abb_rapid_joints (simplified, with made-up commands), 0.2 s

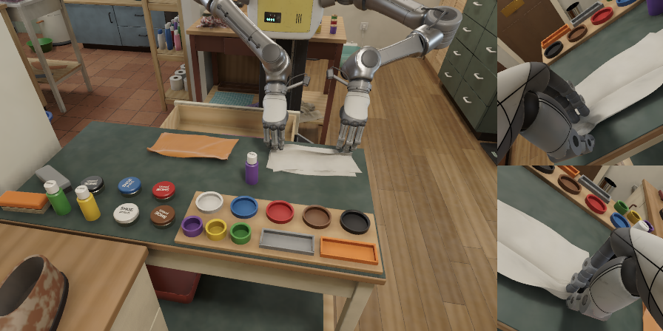R joints 99 24 -108 70 -109 47 -95, 722 36 824, 0 5 -100, 100 -2 0, 0, tips 16 37 135, 25 52 135, 7 52 136, -11 51 131. L joints 60 60 -74 110 38 -59 78, 696 221 837, 3 -7 -100, -100 2 -3, 25, tips 15 -30 134, 25 -72 135, 6 -71 135, -12 -72 131. Torso joints 650. Base. Camera 1506 62 1376, -77 -11 -63, -15 99 0
T_ROB_R: MoveAbsJ [98.7,23.7,-108.5,69.9,-108.8,47.0,-94.9], v10, fine, tool0;
T_ROB_R: g_MoveTo 0.0;
T_ROB_R: Set_thumb [16.2,36.9,135.0];
T_ROB_R: Set_index [24.6,52.1,135.1];
T_ROB_R: Set_middle [7.3,52.2,135.7];
T_ROB_R: Set_ring [-11.0,51.1,130.9];
T_ROB_L: MoveAbsJ [59.8,60.2,-74.0,109.9,37.5,-58.8,77.6], v10, fine, tool0;
T_ROB_L: g_MoveTo 24.8;
T_ROB_L: Set_thumb [15.2,-30.2,133.9];
T_ROB_L: Set_index [24.8,-71.7,135.2];
T_ROB_L: Set_middle [6.4,-70.6,134.8];
T_ROB_L: Set_ring [-11.6,-72.1,131.5];
Set_torso [650.1];
Set_base [0.0,0.0,0.0];

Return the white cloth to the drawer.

T_ROB_R: Set_thumb [18.2,52.0,130.1];
T_ROB_R: Set_index [23.2,45.6,132.2];
T_ROB_R: Set_middle [6.5,47.6,133.4];
T_ROB_R: Set_ring [-11.1,51.0,130.8];
T_ROB_L: MoveAbsJ [60.0,60.1,-73.9,109.7,37.8,-58.8,77.3], v20, fine, tool0;
T_ROB_L: g_MoveTo 25.6;
T_ROB_L: Set_thumb [15.8,-30.8,133.9];
T_ROB_L: Set_index [24.8,-72.0,135.3];
T_ROB_L: Set_middle [6.4,-70.9,134.8];
T_ROB_L: Set_ring [-11.6,-72.3,131.5];
Set_base [0.1,0.1,0.0];
